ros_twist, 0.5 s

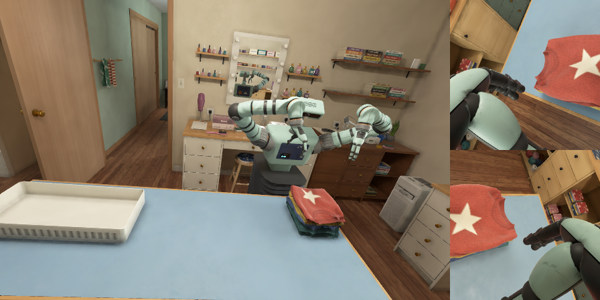R 426 -149 1161, -21 -12 -97, 84 48 -24, 81, tips 13 -10 103, 18 85 105, 3 89 105. L 426 151 1162, -20 12 -97, -84 49 24, 81, tips 12 10 103, 18 -89 104, 3 -89 105. Base. Camera 1276 -607 1514, -90 13 -41, 9 99 11

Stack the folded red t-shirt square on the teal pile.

right_twist: {linear: {x: 0.001, y: 0.000, z: 0.000}, angular: {x: 0.00, y: 0.00, z: 0.00}}
right_gripper: {position: 0.081}
right_thumb: {thumb_x: 0.000, thumb_y: 0.000, thumb_z: 0.000}
right_index: {index_x: 0.000, index_y: 0.000, index_z: 0.000}
right_middle: {middle_x: 0.000, middle_y: 0.000, middle_z: 0.000}
left_twist: {linear: {x: 0.001, y: 0.000, z: 0.000}, angular: {x: 0.00, y: 0.00, z: 0.00}}
left_gripper: {position: 0.081}
left_thumb: {thumb_x: 0.000, thumb_y: 0.002, thumb_z: 0.000}
left_index: {index_x: 0.000, index_y: 0.000, index_z: 0.000}
left_middle: {middle_x: 0.000, middle_y: 0.000, middle_z: 0.000}
cmd_vel: {linear: {x: 0.000, y: 0.000}, angular: {z: 0.000}}
